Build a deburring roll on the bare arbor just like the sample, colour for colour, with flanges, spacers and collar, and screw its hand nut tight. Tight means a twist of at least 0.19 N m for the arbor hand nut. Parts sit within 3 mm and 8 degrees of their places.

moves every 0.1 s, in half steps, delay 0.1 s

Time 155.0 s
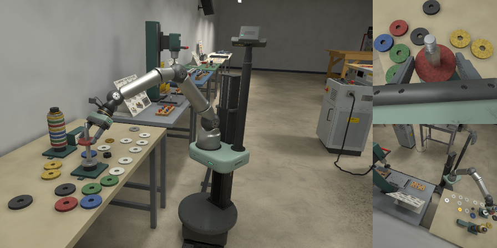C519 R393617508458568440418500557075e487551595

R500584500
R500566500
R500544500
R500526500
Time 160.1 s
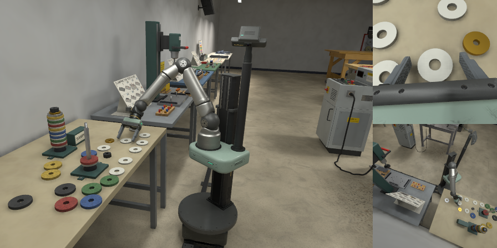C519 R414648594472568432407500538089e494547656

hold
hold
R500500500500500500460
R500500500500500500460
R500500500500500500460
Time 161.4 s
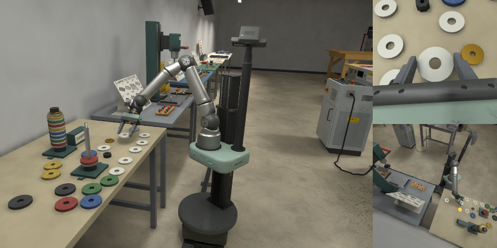C519 R413638590472568433407500538067e498543651

R485424434498494499500e509488465
R483430429500494500500e503490465
R482434424500496500500e496494466
R481436422500496500500
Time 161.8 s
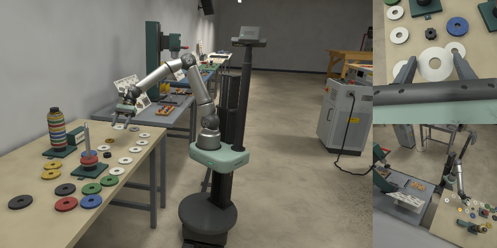C519 R410621575475569431406500534067e501540642

R479438421499494502500
R480442419499494502500
R480444419498494499500
R479446417498494499500
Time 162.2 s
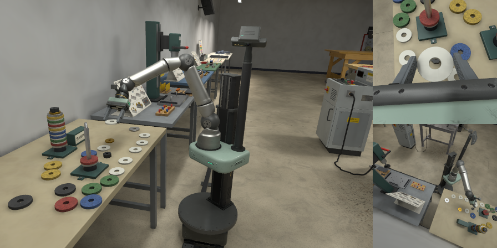C519 R405607557478568430405500530067e498540635

R477448416500496500500
R479450415500496500500
R478450412499494502500
R478454412
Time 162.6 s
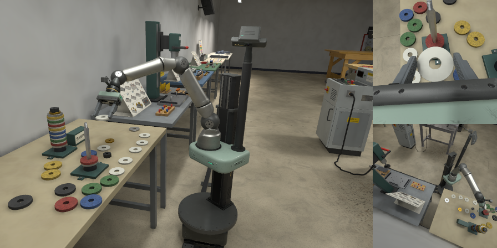C519 R401596538482569430403501526067e490544626

R478458412500496500500
R477462410500496500500
R477476416499496502500
R483488427
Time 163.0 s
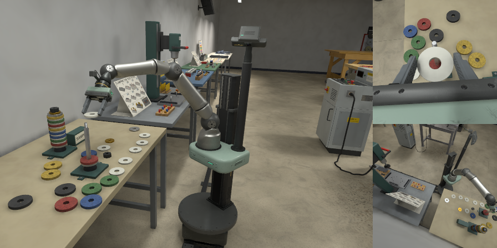C519 R396587518484569429402500522067e480551613

R487504452
R493516474498500499500e484520487
R495512490e489510500
Re497502501
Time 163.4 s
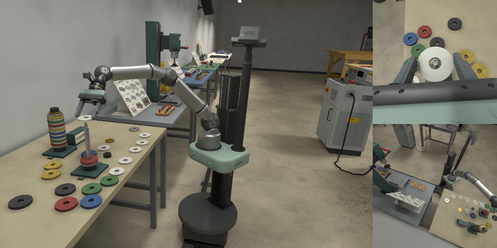C519 R394589509485568429402500522067e475558605

hold
hold
R501506496
R501512492
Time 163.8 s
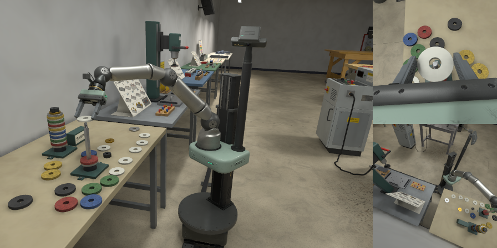C519 R393589508484568428402500522067e474558605

R500516494
R499518497
R500524500
R500534500
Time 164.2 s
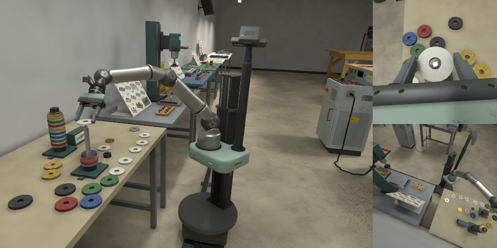C519 R393593507485568429402500521067e474558605

R499546502
R499560502
R500578500
R500592500
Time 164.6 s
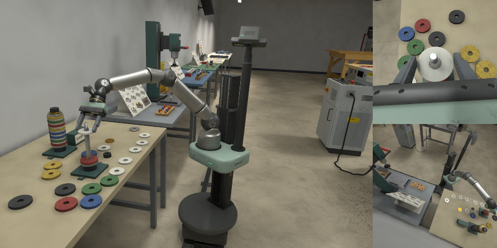C519 R393604507484568428402500522067e473559606

R500598500e476522512
R500594500e473526513
R500580500
R500562500
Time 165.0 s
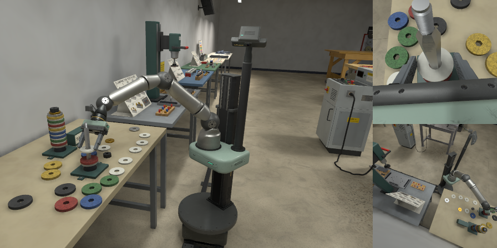C519 R393625507485568428402500521067e468563608

R502542501
R502526501
hold
hold
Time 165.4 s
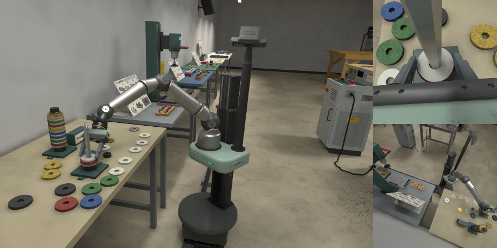C519 R394634507485568428402500521067e465566609

R500500500
hold
R500500500500500500523
hold
hold
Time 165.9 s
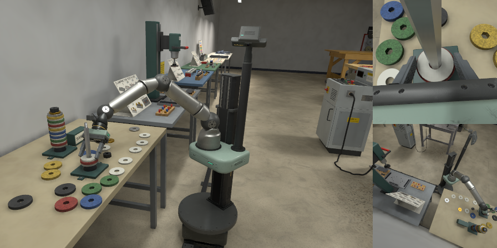C519 R394634507485568429402500521081e465567609

hold
R499498502
R505490510
R513482522
R530474533500502500500
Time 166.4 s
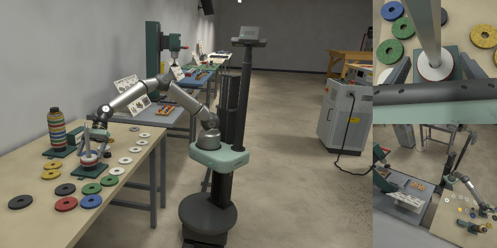C519 R394633508485568429402500521090e466566610

R548472538500504500500
R573474528500506500500
R587484512500508500500
R590496483500508500500
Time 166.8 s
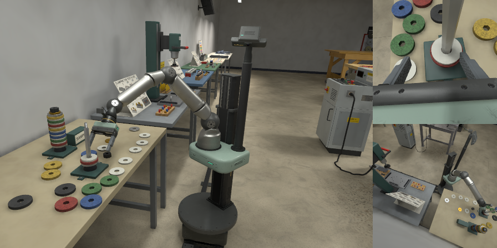C519 R404627515482568429403500525090e475555617

R579508458502510501500
R553518429503510499500
R525522413501510498500
R498526407500510500500
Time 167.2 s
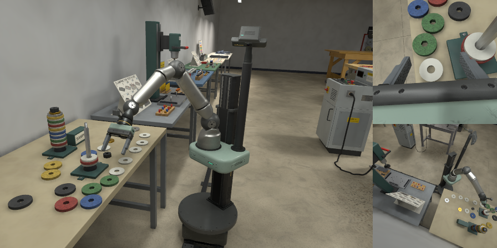C519 R421628507477568431405500532090e485548611

R479522406499510502500
R463524408500508500500e485548413
R455524416500508500500e481554417
R457524434500508500500e484552431
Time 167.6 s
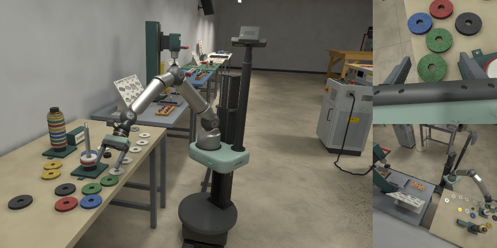C519 R418634486472568432408500538090e483556591

R466522450
R478514474499502502500
hold
hold
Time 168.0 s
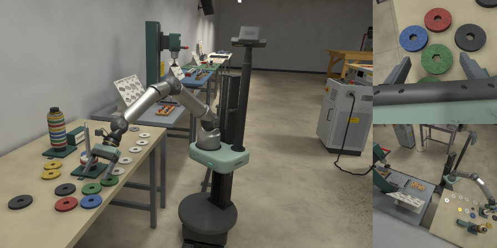C519 R411638474470568434409500541090e480565580

hold
R492514486
R485530473
R487544473
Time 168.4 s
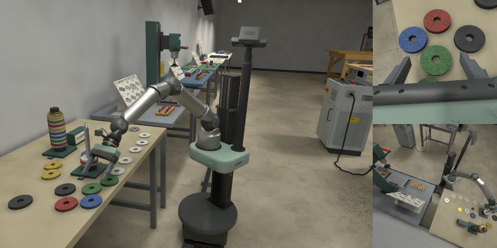C519 R410639474469568433409500542090e480566579

R493542484
R496534494
R498522499
R500510500
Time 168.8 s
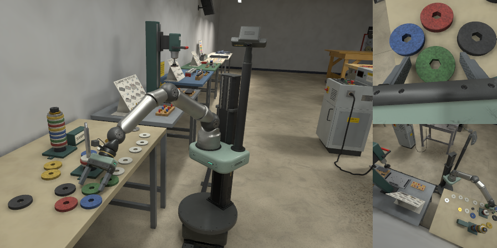C519 R408648470470568434409500542090e477573575

hold
hold
hold
R500500500500500500460
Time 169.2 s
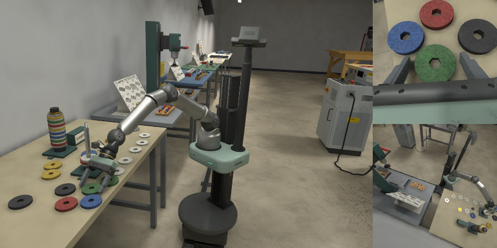C519 R408649469469568433409500542090e476574575

R500500500500500500460
R499500502500500500460
R499500502500500500490
R500498500500500500490
